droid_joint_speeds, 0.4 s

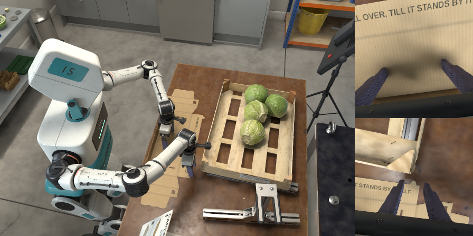R joints 100 10 -107 73 -80 77 -112, 540 -35 820, 8 -1 -100, -12 -99 0, 45. L joints 73 42 -79 114 78 -95 63, 406 160 775, 1 0 -100, -12 -99 0, 128. Torso joints 255. Base. Camera 587 -807 2170, -8 62 -78, 100 9 -4

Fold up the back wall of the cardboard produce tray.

[-0.07, 0.01, -0.06, 0.03, -0.12, -0.14, 0.05, 0.65, -0.01, -0.06, -0.04, -0.06, -0.04, -0.02, 0.00, 0.00, 0.000, 0.000, 0.000, 0.000]
